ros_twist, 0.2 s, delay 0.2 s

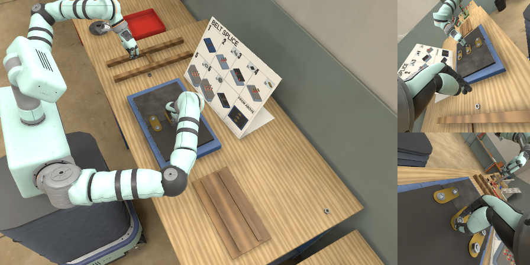R 517 -34 910, 0 -1 -100, -28 96 -1, 5, tips 12 27 104, 14 52 105, 6 37 60. L 470 271 1004, -1 1 -100, -42 91 1, 0, tips 11 -49 99, 17 -33 102, 4 -37 102. Base. Camera 290 -717 1887, 25 50 -83, 90 -44 0

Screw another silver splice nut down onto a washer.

right_twist: {linear: {x: 0.003, y: 0.000, z: -0.001}, angular: {x: -0.01, y: 0.00, z: -1.96}}
right_gripper: {position: 0.000}
right_thumb: {thumb_x: 0.000, thumb_y: 0.000, thumb_z: 0.000}
right_index: {index_x: 0.000, index_y: 0.000, index_z: 0.000}
right_middle: {middle_x: 0.000, middle_y: 0.000, middle_z: -0.007}
left_twist: {linear: {x: 0.000, y: 0.000, z: 0.000}, angular: {x: 0.00, y: 0.00, z: 0.00}}
left_gripper: {position: 0.000}
left_thumb: {thumb_x: 0.000, thumb_y: 0.000, thumb_z: 0.000}
left_index: {index_x: 0.000, index_y: 0.000, index_z: 0.000}
left_middle: {middle_x: 0.000, middle_y: 0.000, middle_z: 0.000}
cmd_vel: {linear: {x: 0.000, y: 0.000}, angular: {z: 0.00}}
